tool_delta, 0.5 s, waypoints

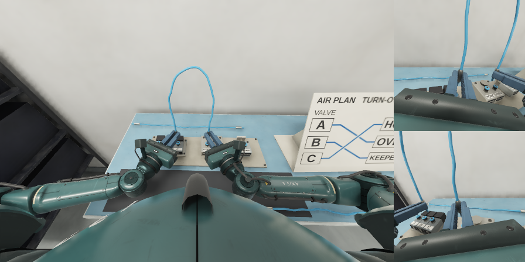R 47 380 319, -40 6 91, 91 0 40, 10. L -82 380 323, 44 6 90, 90 1 -44, 10. Base. Head 0 48. Camera 498, 0 74 67, 100 0 0

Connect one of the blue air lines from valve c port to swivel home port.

R476499503500500500490 L479501502500500500490 B500500500
